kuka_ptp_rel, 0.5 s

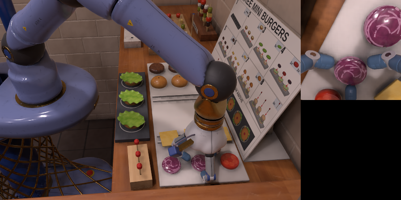R joints 27 45 4 76 -3 58 -124, 570 -231 909, 0 0 -100, -20 98 0, 51, tips 0 -34 134, 29 17 134, -29 17 134. Torso joints 530. Base. Camera 494 -612 1435, -9 76 -65, 99 10 -2

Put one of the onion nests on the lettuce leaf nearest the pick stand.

PTP_REL {A1 0.00, A2 0.04, A3 0.00, A4 0.00, A5 0.00, A6 -0.05, A7 0.01}
GRIP(40.3)
SET_thumb({thumb_x 0.0, thumb_y 1.4, thumb_z 0.7})
SET_index({index_x -5.8, index_y -2.7, index_z -2.0})
SET_middle({middle_x 6.0, middle_y -3.6, middle_z -1.9})
